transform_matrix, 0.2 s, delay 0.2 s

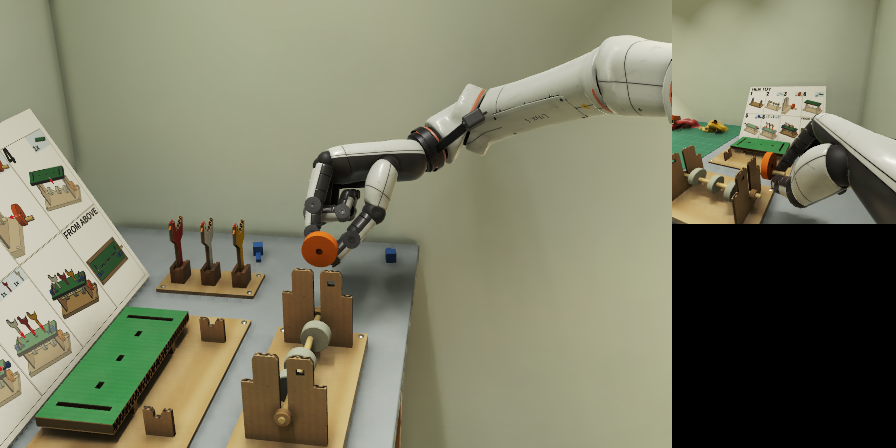R 571 -183 117, 17 67 -72, 94 11 32, 0, tips 22 53 176, 23 79 178, 9 64 89, -15 61 79, -31 59 72. Base. Camera 301 630 534, 27 -87 -41, -96 -29 -1
matrix: -0.296 0.940 0.170 0.571 0.732 0.109 0.672 -0.183 0.613 0.323 -0.721 0.117; gripper: 0.000; thumb: 0.022 0.053 0.176; index: 0.023 0.079 0.178; middle: 0.009 0.064 0.089; ring: -0.015 0.061 0.079; little: -0.031 0.059 0.072
base: 0.000 0.000 0.000

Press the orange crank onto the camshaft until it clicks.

matrix: -0.291 0.942 0.165 0.568 0.702 0.093 0.706 -0.179 0.650 0.321 -0.688 0.115; thumb: 0.024 0.061 0.174; index: 0.024 0.070 0.175; middle: 0.009 0.064 0.088; ring: -0.014 0.060 0.079; little: -0.030 0.058 0.073
